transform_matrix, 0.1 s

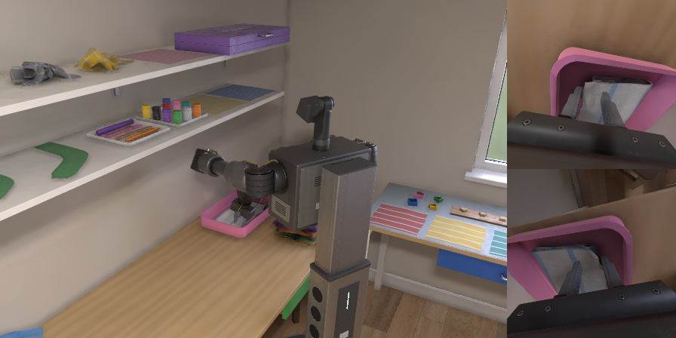R 622 -131 46, 17 25 -95, -84 -46 -27, 36. L 504 87 45, 32 -1 -95, 84 46 28, 36. Base. Camera -1209 1093 1152, 78 -49 -38, -53 -85 2
right matrix: 0.507 -0.844 0.172 0.622 -0.851 -0.460 0.252 -0.131 -0.134 -0.274 -0.952 0.046; gripper: 0.036
left matrix: -0.435 0.843 0.317 0.504 0.887 0.461 -0.009 0.087 -0.153 0.277 -0.949 0.045; gripper: 0.036
base: 0.000 0.000 0.000

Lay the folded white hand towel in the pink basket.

right matrix: 0.505 -0.849 0.157 0.619 -0.852 -0.462 0.246 -0.133 -0.136 -0.257 -0.957 0.055
left matrix: -0.437 0.847 0.301 0.501 0.886 0.463 -0.015 0.084 -0.152 0.260 -0.953 0.054
